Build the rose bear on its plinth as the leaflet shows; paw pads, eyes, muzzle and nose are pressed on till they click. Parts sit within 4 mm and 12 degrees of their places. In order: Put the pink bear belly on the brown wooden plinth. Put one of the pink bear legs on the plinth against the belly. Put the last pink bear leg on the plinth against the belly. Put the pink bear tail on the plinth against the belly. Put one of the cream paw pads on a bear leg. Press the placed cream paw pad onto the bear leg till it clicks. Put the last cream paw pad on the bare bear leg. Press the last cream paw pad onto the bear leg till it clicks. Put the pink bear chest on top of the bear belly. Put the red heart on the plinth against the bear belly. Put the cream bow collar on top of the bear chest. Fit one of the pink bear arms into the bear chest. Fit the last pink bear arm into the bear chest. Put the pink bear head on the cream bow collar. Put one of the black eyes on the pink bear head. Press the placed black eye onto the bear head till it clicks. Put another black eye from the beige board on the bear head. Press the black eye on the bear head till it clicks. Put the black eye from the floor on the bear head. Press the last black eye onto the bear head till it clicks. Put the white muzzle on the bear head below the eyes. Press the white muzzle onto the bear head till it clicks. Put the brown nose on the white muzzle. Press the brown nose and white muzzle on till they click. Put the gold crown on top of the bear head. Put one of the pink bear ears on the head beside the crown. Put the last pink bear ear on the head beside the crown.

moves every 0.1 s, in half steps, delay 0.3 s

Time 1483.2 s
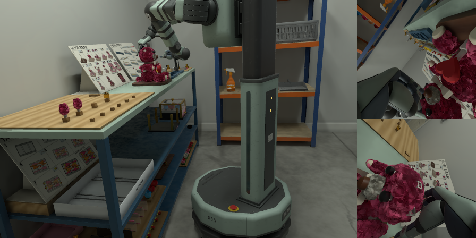C516 R443516685485597519420499440061t512490603i513588604m506537563r492534555e535457664 L472521668405499530470501405000t518463568i515459605m505463562r492466555e473462598

Lt497516532i501474504m499488530
Lt496536534i502458500m499469539
Lt496545522i504464498m500451532
Lt498533507i505476496m501462515
Lt499517499i504489497m501477502
Lt499507498m501489499
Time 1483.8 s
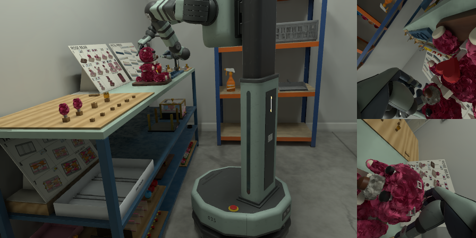C516 R443516685485597519420499440061t512490603i513588604m506537563r492534555e535457664 L472521668405499530470501405017t515475597i515436609m504454591r492466555e473462598

hold
Lt500502499
hold
hold
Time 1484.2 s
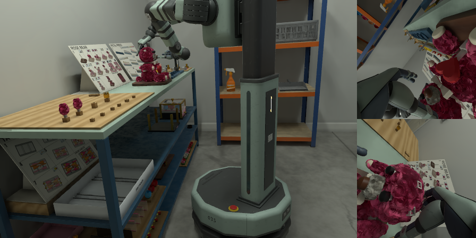C516 R443516685485597519420499440061t512490603i513588604m506537563r492534555e535457664 L472521668405499530470501405081t513508604i520412604m505415605r492466555e473462598

hold
hold
hold
hold
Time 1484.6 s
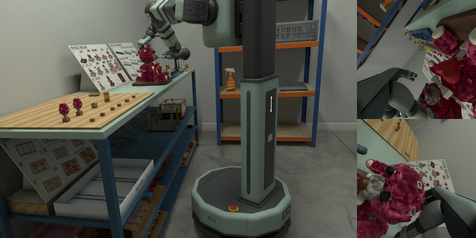C516 R443516685485597519420499440061t512490603i513589604m506537563r492534555e535457664 L472521668405499530470501405081t513510603i520411604m505411605r492466555e473462598

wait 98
L500500498500498500500t500493501i500504501m500502500
L498500498500496500500t500489501i500508501m500505500
L496500501500494502500t500487501i500511501m500509500
L494498501500494502500t500488501i500511500m500511500
L494498501498496500500t500488500i500510500m500511500
L494498501t500488500i500511500m500511500
L492500500500498500500t500488500i500511500m500511500
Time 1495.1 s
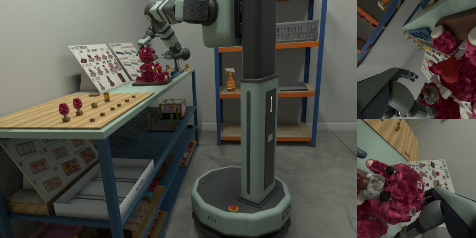C516 R443516685485597519420499440061t512490603i513589604m506537563r492534555e535457664 L472521668404499527473501404071t513501604i520419606m505416605r492466555e473464597

L492500500t500496500i500511500m500511500
L492500500t500497500i500504500m500510500
L494500499t500498500i500504500m500505500
L494498499m500503500
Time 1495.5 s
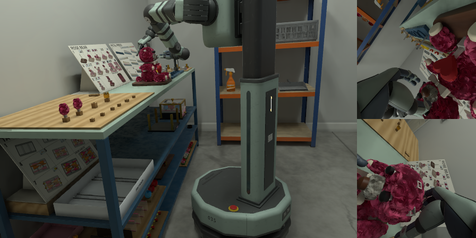C516 R443516685485597519420499440061t512490603i513589604m506537563r492534555e535457664 L470521669403499525475500403044t513487604i520432606m505429605r492466555e472466597

L496498501t500498500i500503500
L498500500t500491499i500506499m500505499r500500498
L500500498t499500500i500501500m500501500r500500501
Lt499500500i500499500r500500501
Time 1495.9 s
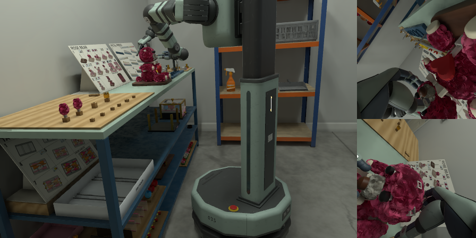C516 R443516685485597519420499440061t512490603i513588604m506537563r492534555e535457664 L468521669403499525475500403033t513484604i520439606m505438605r492466555e471466596

Lt500503500r500500501
Li500498500
hold
Lt500499500i500502500m500502500
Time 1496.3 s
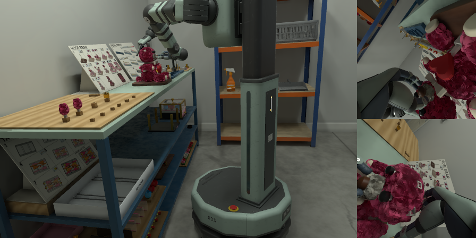C516 R443516685485597519420499440061t512490603i513588604m506537563r492534555e535457664 L467522669403499525475500403027t513481604i520441605m505440605r492466556e471466596

L502498500t500496500i500505500m500505500
hold
L500500500t500496500i500505500m500505500
Lt500497500i500505500m500505500
Lt500497500i500505500m500505500
Lt500497500i500505500m500505500
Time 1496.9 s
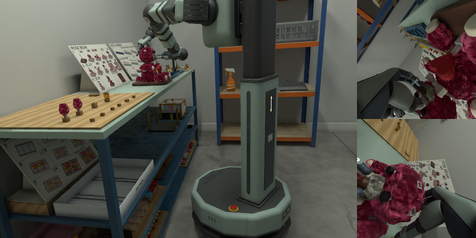C516 R443516685485597519420499440061t512490603i513588604m506537563r492534555e535457664 L468521670403499525475500403023t513479604i520443605m505443605r492466556e471466596

Lt500501500i500506500m500499500
L502498498t500497499i500502499m500502499
Lt500495499r500500498
Lt501493499i499501499m500504499
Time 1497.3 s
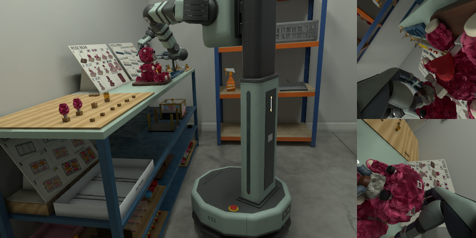C516 R443516685485597519420499440061t512490603i513589604m506537563r492534555e535457664 L467522670403499525475500403017t513477604i520448606m505448606r492466556e471466596

Lm500503499r500500497
hold
Lt500495499i500503499r500500498
hold
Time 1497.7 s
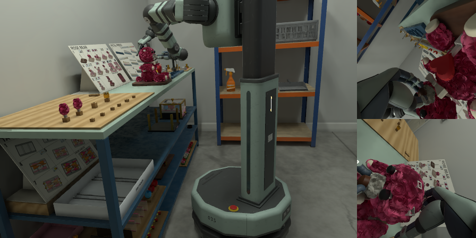C516 R443516685485597519420499440061t512490603i513589604m506537563r492534555e535457664 L467522670403499525475500403016t513477604i520449605m505448605r492466554e471466596

L503498497
hold
L506498499
hold
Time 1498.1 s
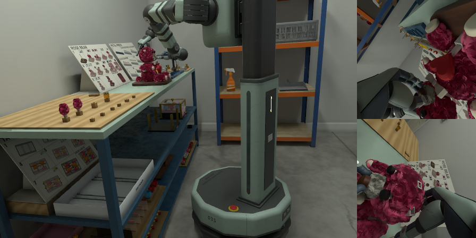C516 R443516685485597519420499440061t512490603i513588604m506537563r492534555e535457664 L467522670403499525475500403016t513477605i520449605m505449605r492466552e471466596

L506500499
hold
L504498499
hold
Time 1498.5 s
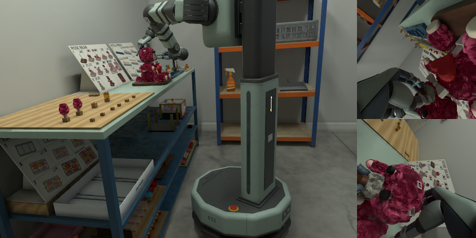C516 R443516685485597519420499440061t512490603i513588604m506537563r492534555e535457664 L468521670403499525475500403015t513477605i521449605m505449605r492466552e471466596

hold
Lt501493498i499503499m500503499r500499499
Lt501489497i498505499m500505498
L503498497t501485496i498507498m500507497r500499498
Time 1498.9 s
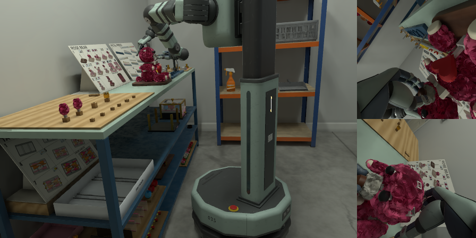C516 R443516685485597519420499440061t512490603i513589604m506537563r492534555e535457664 L469522670403499525475500403015t513477605i521449605m505449605r492466552e472466596

Lr500500498
L505498497i499508497r500500498
L507498496r500499498
L507498496
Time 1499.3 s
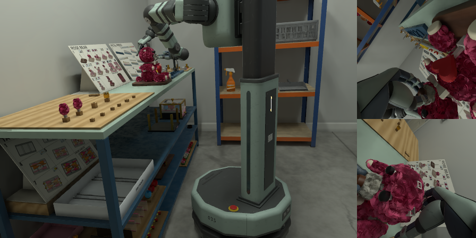C516 R443516685485597519420499440061t512490603i513589604m506537563r492534555e535457664 L469522670403499525475500403014t513476604i520449606m506449605r491465550e472466597

L507498496
L507498496
L507500496
hold
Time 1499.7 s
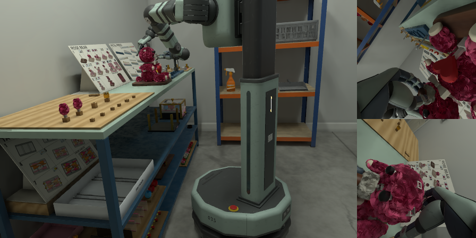C516 R443516685485597519420499440061t512490603i513589604m506537563r492534555e535457664 L470521669403499525475500403014t513476604i520450605m506449605r491464548e472466597

L502498498
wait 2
L498498498
L496498499
L496498499
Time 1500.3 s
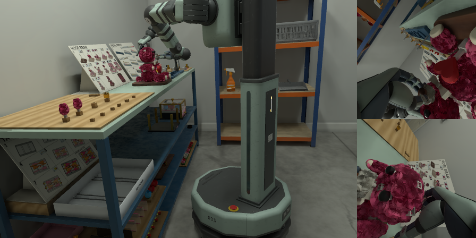C516 R443516685485597519420499440061t512490603i513589604m506537563r492534555e535457664 L471521669403499525475500403014t513476604i520450605m506449605r491464548e472466597

L496498499
L496500499
L496500499
hold
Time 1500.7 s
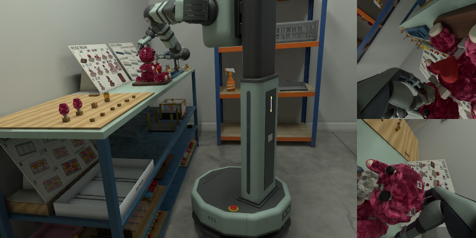C516 R443516685485597519420499440061t512490603i513589604m506537563r492534555e535457664 L470521669403499525475500403014t513476604i520450605m506449605r491464548e472466597

Lt502485496m499507497r500499499
hold
hold
L500498498
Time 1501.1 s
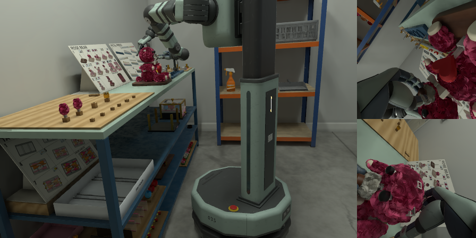C516 R443516685485597519420499440061t512490603i513588604m506537563r492534555e535457664 L469522670403499525475500403014t513476604i520450605m506449605r491464548e472466597

L496498499
L494500499
L496500499
L498498498
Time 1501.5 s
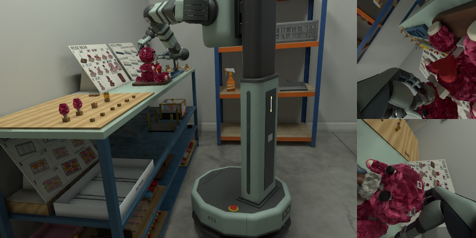C516 R443516685485597519420499440061t512490603i513589604m506537563r492534555e535457664 L469521669403499525475500403014t513476605i520449605m505449605r491463547e472466597

L496498499
L496498501
L498498500
hold
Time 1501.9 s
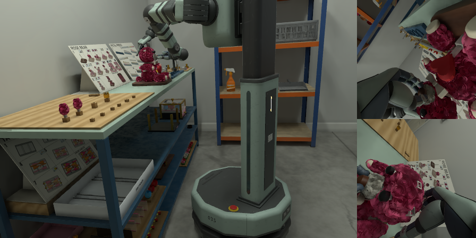C516 R443516685485597519420499440061t512490603i513589604m506537563r492534555e535457664 L468522670403499525475500403014t513476605i520449605m505449605r491463547e471466596

L500500498
hold
R503498497
Lt501489496i499505498m500505498
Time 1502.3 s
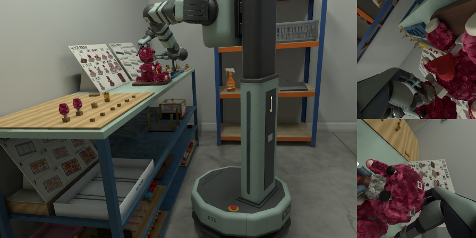C516 R443516685485597519420499440061t512490603i513589604m506537563r492534555e535457664 L467522670403499525475500403014t513476605i520449605m505449605r491463547e471466596

L500498498t500496499i500502499m500502499
Lt500501500i500499500m500499500
hold
Lt500501500i500499500m500499500
Li500499500m500499500
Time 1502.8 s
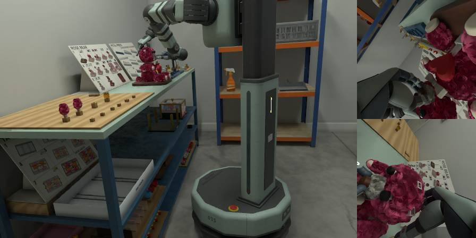C516 R443516685485597519420499440061t512490603i513589604m506537563r492534555e535457664 L467522670403499525475500403015t513476604i521449605m505449605r491463547e471466596

Lt500503500i500497500m500496500
Lt500507500i500492500m500491500r500501502
L502498500t500509500i500489500m500486500r500502505
Lt500510500i499488500m500487500r500502505
L502498498m500492500r500502506
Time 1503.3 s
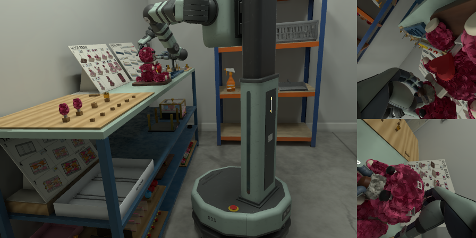C516 R443516685485597519420499440061t512490603i513589604m506537563r492534555e535457664 L467522670403499525475500403020t513479605i521446605m505446605r491463547e471466596

Lt500503500
L502498498i500498500
hold
Lr500500501
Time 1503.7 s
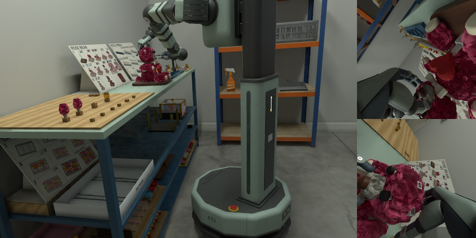C516 R443516685485597519420499440061t512490603i513589604m506537563r492534555e535457664 L467521670403499525475500403043t513489605i520434605m505432605r492466553e471466596

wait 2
L500500498
hold
L498498498
L493498497
L491498498
L494498499
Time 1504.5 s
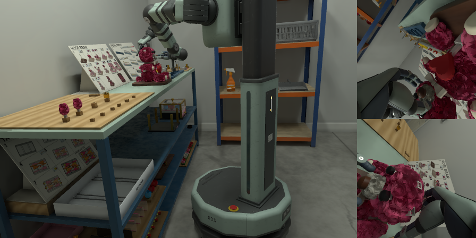C516 R443516685485597519420499440061t512490603i513589604m506537563r492534555e535457664 L467522670403499525475500403044t513489605i520433605m505432605r492466555e471466596

L494498501
L494498501
L494498499
L496498499
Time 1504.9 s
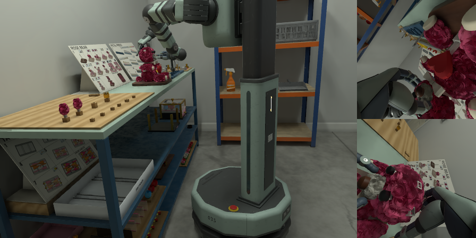C516 R443516685485597519420499440061t512490603i513589604m506537563r492534555e535457664 L465522670403499525475500403044t513489605i520433605m505432605r492466555e471466596

L498498498
hold
hold
hold
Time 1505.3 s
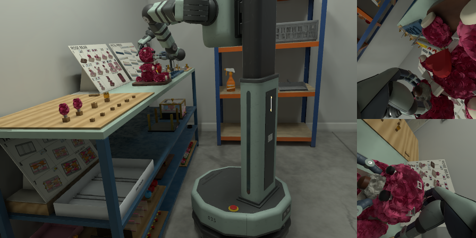C516 R443516685485597519420499440061t512490603i513589604m506537563r492534555e535457664 L464521671403499525475500403044t513489605i520433605m505432605r492466555e470465595

Lt500496500i500503500m500503500
Lt500495500i500505500m500505500
Lt500495500i500505500
Lt500496500i500505500m500504500
Lt500501500i500501500m500504500
Lt500501500m500504500
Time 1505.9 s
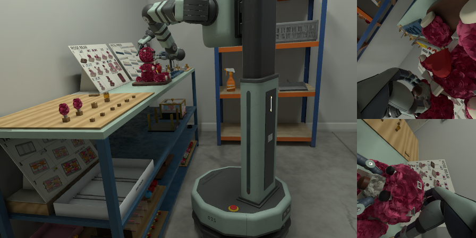C516 R443516685485597519420499440061t512490603i513589604m506537563r492534555e535457664 L464521671403499525475500403038t513486605i520436605m505435605r492466555e470465595

Lt500495499i500503500m500501500
Lt501483497i499507499m500504499r500500498
Lt501479495i499510498m500506498
Lm500507498r500500497
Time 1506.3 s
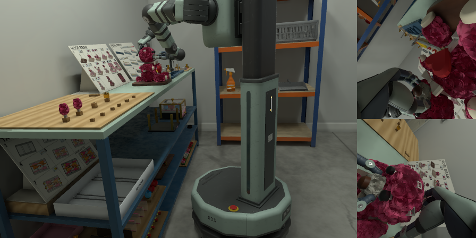C516 R443516685485597519420499440061t512490603i513589604m506537563r492534555e535457664 L464521671403499525475500403036t513487605i520437605m505439605r492466555e470465595

Lt502481495i499511497m500509497
R505498497 Li499512497m500510497r500500498
R509498496 Lt502480495r500500498
R511498495 Lr500500498
R511498495 Lt503479495r500500498
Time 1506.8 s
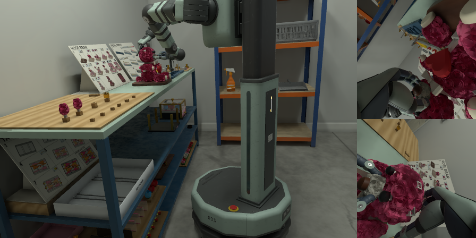C516 R443516685485597519420499440061t512490603i513589604m506537563r492534555e535457664 L464521671403499525475500403032t512483604i520438605m505438605r492466553e470465595

R510500498 Lt503478495r500500498
R509500496 Lt503478494i498512497r500499498
R509498496 Lt503477494m499511497r500499498
R509498496 Li498513497
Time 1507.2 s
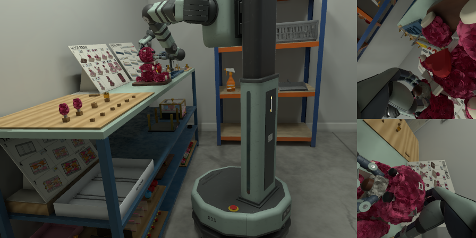C516 R445516684485597519420499440061t512490603i513589604m506537563r492534555e536455665 L464521671403499525475500403032t512483604i520439605m505439605r492466550e470465595

R509500496i500499500 Lt503476493r500499499
R511500495 L500498498t503475493i499514497m500511496r500499499
R513500495 L498498498t503474492m500512496
R513500495i503498501 L496498499r500499499
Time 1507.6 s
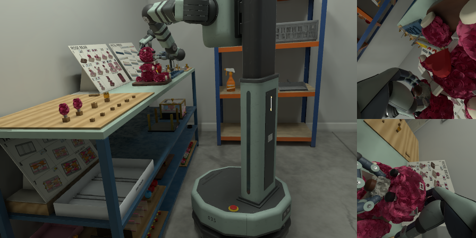C516 R446516684485597519420499440061t512490603i512590603m506537563r492534555e538453666 L464522671403499525475500403032t513483604i520439605m505439605r492465548e470465595

R513502495 L494498501
R515504495i505498501m499500499 L490498502
L488498501
Ri506497502
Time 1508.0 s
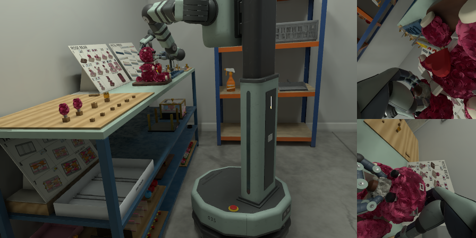C516 R447516684484597519420499441061t512490603i510590603m506537563r492534555e539451666 L464522670403499525475500403032t513484604i520439605m504439605r492464547e470465595

hold
Ri507496502m500499500
hold
R511504494i507494503 L488498501
R512504491 L486498501
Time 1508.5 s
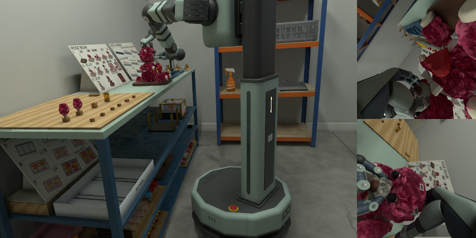C516 R448515684484597519419499441062t512490603i510591603m505537562r492534555e539451667 L464522671403499526474500403032t512484604i520439605m504439605r491464547e470465595

R512504491i507493503m501500500 L484498501
R514506491i508491504 L482498502
R516506490i508491504 L480498502
R518508490i508490504 L478498503
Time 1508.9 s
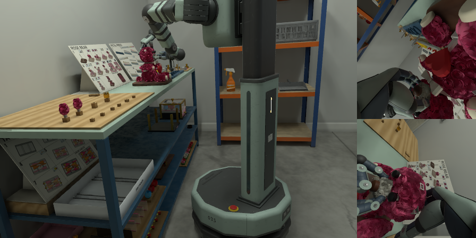C516 R448515684484597519419499442063t512490603i511593602m505536562r492534555e540450667 L464522671403499525475500403032t512484604i520440605m504440604r491464547e470465595

R516510490i509489505
Ri509488505
Ri509487505
Ri510486506
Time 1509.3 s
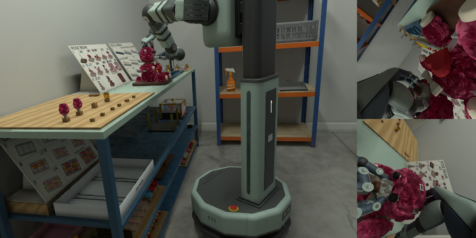C516 R449515684484597519418498442063t512490603i511593602m506536562r492534555e541449667 L464522671403499526474500403032t512485604i520440605m504440604r491464547e470465595

Ri510485506
Ri510484506 L476498503
R516512490i510483506 L474498504
R518512490m499500500
R520512487i511482506 L472496504
L470496504
Ri511481506
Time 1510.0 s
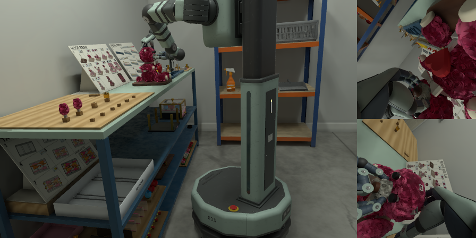C516 R449514684484597519418498443062t512490603i511592602m506536562r492534555e541448667 L464522671403500526474500403032t512485604i520440605m504440604r491464547e470465595

Ri511480506
hold
Ri512479506
hold
Ri512478506m501500500
R516514490 L472496502
R514514491i512477506 L476496501
R512514491 L480496500
R508514492 L482496500
